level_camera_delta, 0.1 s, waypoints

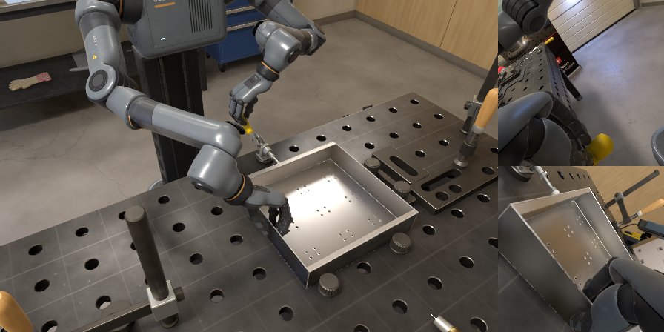R 43 652 511, 16 95 -27, 87 -1 50, 0, tips 16 40 123, 24 53 125, 6 54 124, -13 54 121. L -19 610 891, -5 100 8, 86 1 50, 6, tips 17 -36 123, 25 -58 125, 6 -58 125, -14 -58 121. Camera 691, 0 67 74, 100 0 0

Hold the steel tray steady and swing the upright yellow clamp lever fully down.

R500499500500500500500t506534481i498477489m500490495r501493497 L496528510500499500499t501499499i500500500m500500500r499499500
